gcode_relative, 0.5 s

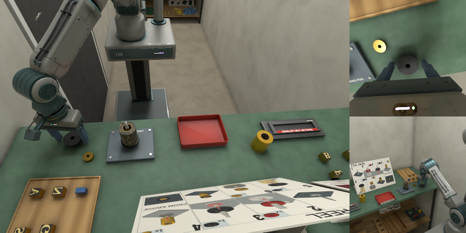R 668 -187 24, 0 0 -100, -17 -98 0, 76. Camera 1046 75 562, -63 12 -77, 13 99 4

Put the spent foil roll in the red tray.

G91 G1 X2.1 Y14.4 Z91.8
